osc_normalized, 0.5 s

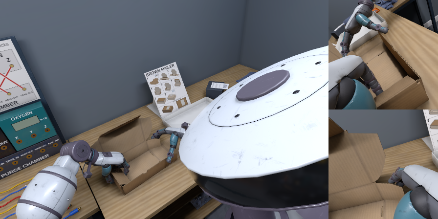R 669 -142 55, 8 76 -64, 98 -18 -9, 119, tips 22 -36 140, 30 150 139, 6 151 140. L 670 86 33, 0 -1 -100, -2 100 -1, 28, tips 21 -24 153, 22 -91 155, 9 -55 92. Base. Camera 16 202 808, 70 -42 -57, -56 -82 -9

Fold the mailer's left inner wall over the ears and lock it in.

[0.051, -0.021, 0.053, -0.001, 0.079, 0.050, -1.00, 0.000, -0.048, -0.054, 0.001, 0.053, -0.051, 0.000, 0.056, -0.050, 0.000, 0.000, 0.000, 0.000, 0.000, 0.000, 0.54, 0.000, 0.000, 0.000, 0.000, 0.000, 0.000, -0.005, 0.005, 0.009, 0.000, 0.000, 0.000]
